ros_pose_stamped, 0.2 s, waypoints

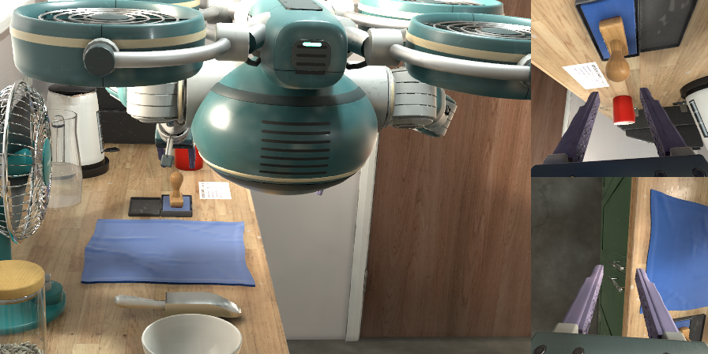R 349 -102 144, -23 29 -93, 4 96 29, 43. L 599 161 109, 69 -7 -72, 9 100 0, 54. Camera -1272 170 697, 94 -11 -31, -10 -99 5
right_pose: {position: {x: 0.3488, y: -0.1021, z: 0.1441}, orientation: {x: -0.002, y: -0.982, z: -0.146, w: 0.117}}
right_gripper: {position: 0.0430}
left_pose: {position: {x: 0.5989, y: 0.1605, z: 0.1089}, orientation: {x: 0.044, y: 0.926, z: -0.019, w: 0.374}}
left_gripper: {position: 0.0537}

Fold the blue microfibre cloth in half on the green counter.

right_pose: {position: {x: 0.3484, y: -0.1019, z: 0.1826}, orientation: {x: -0.001, y: -0.982, z: -0.146, w: 0.117}}
left_pose: {position: {x: 0.5984, y: 0.1599, z: 0.1472}, orientation: {x: 0.043, y: 0.927, z: -0.019, w: 0.373}}
